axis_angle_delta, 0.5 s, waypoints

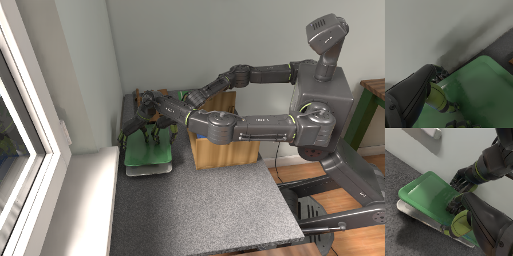R 595 222 63, 15 14 -98, 89 41 19, 38, tips 16 17 125, 21 70 125, 4 70 126, -12 71 121, -28 73 109. L 706 256 64, -7 -3 -100, -91 -41 7, 73, tips 15 -4 124, 21 -92 125, 4 -91 125, -13 -92 121, -27 -90 109. Base. Camera 228 1019 763, 23 -77 -59, -96 -28 -1

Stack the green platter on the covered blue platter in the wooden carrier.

right position: -2.3 -5.2 4.7; rotation: -0.12 -0.45 0.88 1.1; gripper: 2.2; thumb: 0.0 1.5 -0.3; index: 0.0 -0.1 0.0; middle: 0.0 -0.2 -0.1; ring: 0.0 -0.6 0.0; little: 0.0 -0.6 0.0
left position: -3.3 -5.3 4.4; rotation: 0.11 0.12 0.99 1.4; gripper: 5.7; thumb: 0.1 -0.1 0.0; index: 0.0 1.2 0.0; middle: 0.0 1.0 -0.1; ring: 0.1 0.9 0.0; little: 0.0 0.0 0.0
base: 0.0 0.0 0.0
